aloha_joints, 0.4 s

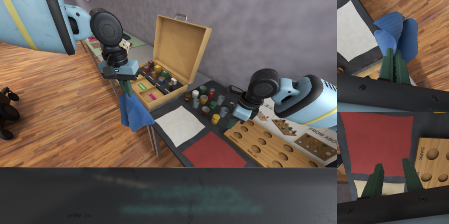R joints 76 59 -67 120 83 -97 5, 382 -277 1033, 2 3 -100, 80 -60 0, 33. L joints 133 31 -119 101 118 -77 -128, 436 157 1159, 0 0 -100, 12 99 0, 2. Torso joints 516. Base. Head 0 49. Camera 92 1 1438, 66 0 -75, 0 -100 0
[2.328, 0.548, -2.071, 1.765, 2.068, -1.347, -2.234, 0.02, 1.333, 1.037, -1.175, 2.088, 1.442, -1.688, 0.083, 0.30, 0.516, 0.000, 0.000, 0.000, 0.002, 0.851]

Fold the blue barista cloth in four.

[2.317, 0.518, -2.020, 1.769, 2.071, -1.369, -2.329, 0.04, 1.246, 1.107, -1.104, 2.078, 1.486, -1.435, -0.124, 0.32, 0.516, 0.000, 0.000, 0.000, 0.002, 0.850]
